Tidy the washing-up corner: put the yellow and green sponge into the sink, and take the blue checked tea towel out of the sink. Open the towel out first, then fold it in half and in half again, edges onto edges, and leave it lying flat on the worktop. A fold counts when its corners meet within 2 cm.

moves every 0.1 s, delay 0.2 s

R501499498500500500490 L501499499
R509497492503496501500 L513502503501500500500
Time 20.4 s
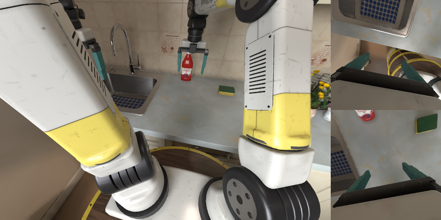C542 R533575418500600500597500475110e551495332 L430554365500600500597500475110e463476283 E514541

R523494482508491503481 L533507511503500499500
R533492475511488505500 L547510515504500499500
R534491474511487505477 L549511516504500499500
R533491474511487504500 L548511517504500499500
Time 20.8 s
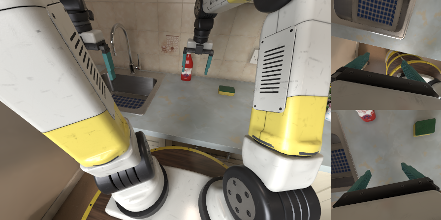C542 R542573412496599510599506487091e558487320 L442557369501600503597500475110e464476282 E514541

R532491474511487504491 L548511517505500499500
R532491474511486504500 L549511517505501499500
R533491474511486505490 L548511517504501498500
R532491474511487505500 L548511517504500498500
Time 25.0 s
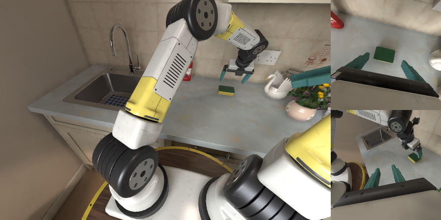C542 R610554354432557546556501583040e584482284 L598595428512588546597500474110e516509354 E514541

L496533508
L498531509500499499500
L500527510
L501522509
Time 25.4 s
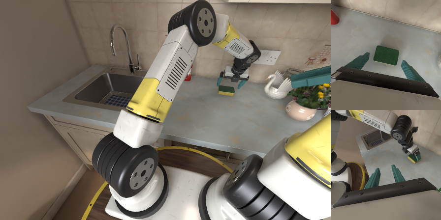C542 R610554354432557546556501583040e584482284 L597608431511588545597500475110e518515358 E514541

L501516508
L500511506
L499505502
L499501500
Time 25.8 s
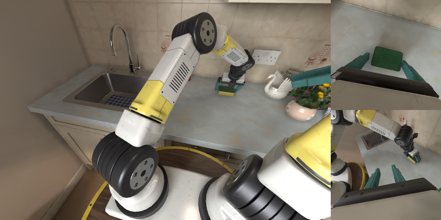C542 R610554354432557546556501583040e584482284 L598616435512588545597500475110e521521361 E514541

hold
L499499499500500500468
hold
hold
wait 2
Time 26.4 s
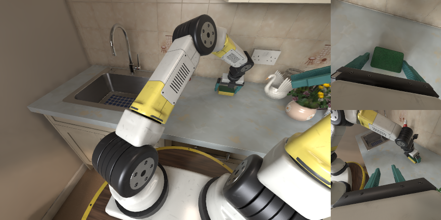C542 R610554354432557546556501583040e584482284 L598617435512588545597500475107e521521361 E514541

hold
hold
L499499499500500500497
hold
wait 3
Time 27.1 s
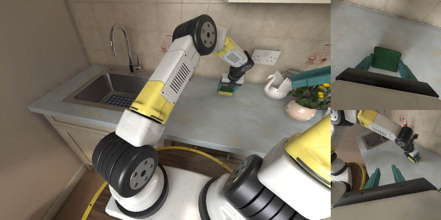C542 R610554354432557546556501583040e584482284 L598617435511588545597500476079e521521361 E514541

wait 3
L495478498
L490458497
L482452496501498500500
L472461494500496500500
L462475492500493500500e475476491
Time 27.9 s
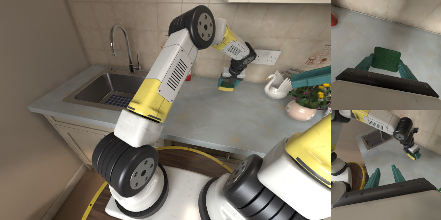C542 R610554354432557546556501583040e584482284 L594603434511588546597500477079e516513358 E514541

L453489491500490500500
L449496490500489500500
L449498489499488500500
L449500489499488500500
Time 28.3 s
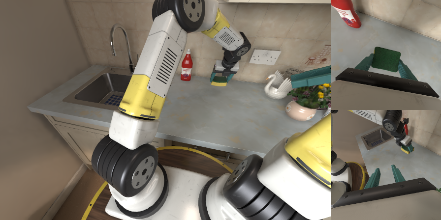C542 R610554354432557546556501583040e584482284 L575596431505588548599500489079e505502352 E514541

L449500490500489501500
L449499490500489501500
L449499489499489500500
L449500490499489500500
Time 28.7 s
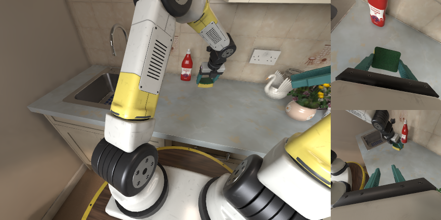C542 R610554354432557546556501583040e584482284 L553596427497588548600500507079e496493345 E514541

L448500490500488501500e480490489
L449500489500488501500
L449499489500489500500
L449499489500489500500
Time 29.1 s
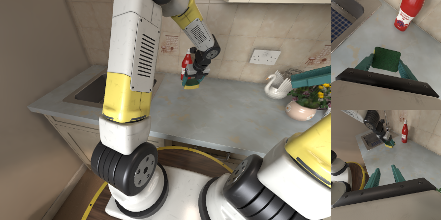C542 R610554354432557546556501583040e584482284 L531596422489588546597500524079e487488339 E514541

L449500490499489500500
L449500490499489500500
L449500489500488500500
L449499489500488501500
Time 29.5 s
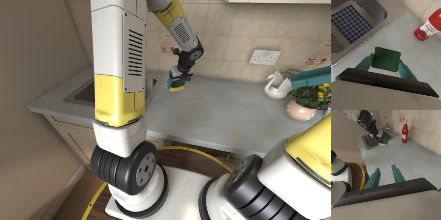C542 R610554354432557546556501583040e584482284 L509597418482588543592500540079e479484332 E514541

L450499489500489501500
L449500490500489500500
L449500491500489500500
L449501493500489500500
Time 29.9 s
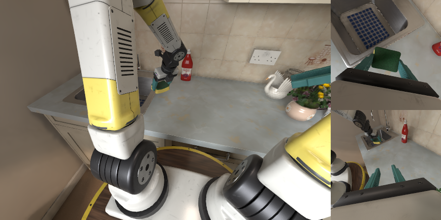C542 R610554354432557546556501583040e584482285 L487597414474588540584500555079e472481326 E514541

L449501496500489500500
L449502500499488500500
L449503503499488501500
L450504507500489501500
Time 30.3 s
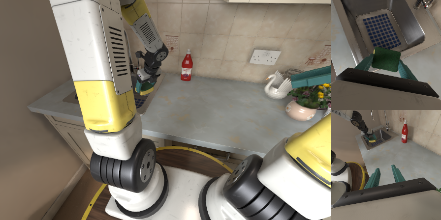C542 R610554354432557546556501583040e585482285 L465597413468588534573500568079e467481324 E514541

L450504511501489500500
L451505514500489500500
L453506517500489500500
L454506519501489501500
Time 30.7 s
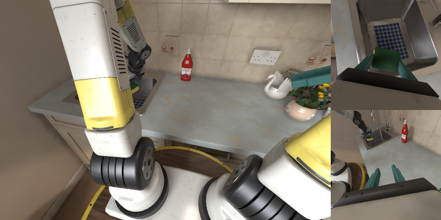C542 R610554354432557546556501583040e585482285 L444600418463588528560500580079e464484330 E514541

L454506520501489501500e489515527
L454506520500489500500
L454506520500489500500
L455506520501489500500
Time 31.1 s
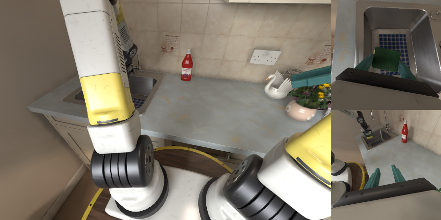C542 R610554354432557546556501583040e585482284 L423603426458588521546500589079e460490341 E514541

L454506520501489501500
L454506519500489501500
L458506518500490500500
L474503511501494500500
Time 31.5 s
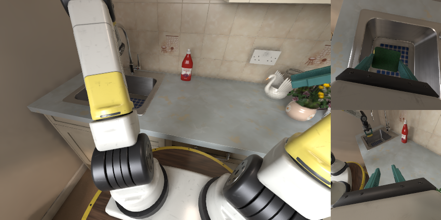C542 R610554354432557546556501583040e585482284 L404606436455588513530501595079e454500353 E514541

L491500503
hold
hold
hold
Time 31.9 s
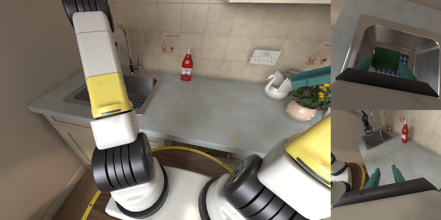C542 R610554354432557546556501583040e585482284 L397607439455588511525500597079e451504357 E514541

hold
L501499499
hold
hold
hold
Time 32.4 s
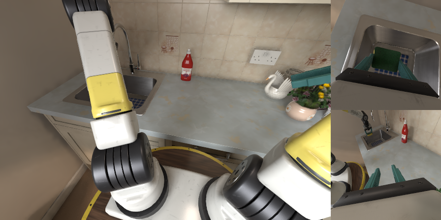C542 R610554354432557546556501583040e585482284 L397607439454588511525500597079e452504357 E514541

L488518503
L476536507
L471545508
L472542508e481533520
L472542507
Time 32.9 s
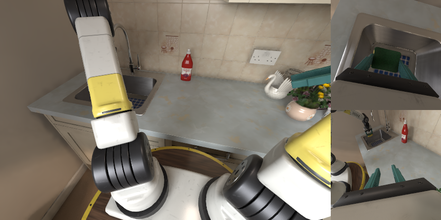C542 R610554354432557546556501583040e585482284 L390617441454588511524501597079e447513364 E514541

L472543507
L476545507
L480546505
L485543503
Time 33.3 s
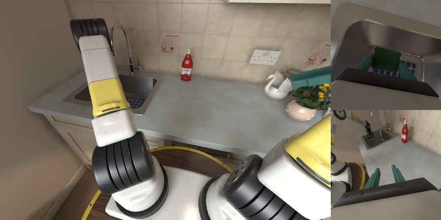C542 R610554354432557546556501583040e585482284 L379636445455588511524501597079e439529371 E514541

L489538502
L493529502
L495520500501500501523
L497509499
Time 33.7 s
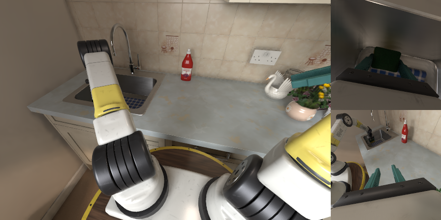C542 R610554354432557546556500583040e585482284 L372655446455588511524501597079e436543376 E514541

L500503499500500500500
hold
hold
hold
